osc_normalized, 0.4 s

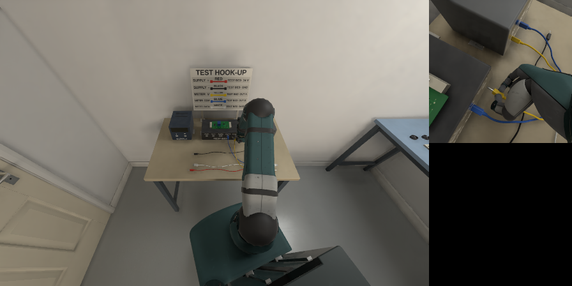R 627 -233 41, 51 42 -75, -26 -75 -60, 1, tips 19 34 106, 19 55 108, 7 45 62. Base. Head -20 50. Camera 13 146 840, 61 -22 -76, -34 -94 0

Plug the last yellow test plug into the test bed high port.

[0.028, -0.016, 0.008, -0.050, -0.021, 0.114, 0.99, 0.000, 0.000, 0.000, 0.000, 0.000, 0.000, 0.000, 0.000, 0.000, 0.000, 0.000, 0.000, 0.000, 0.000]
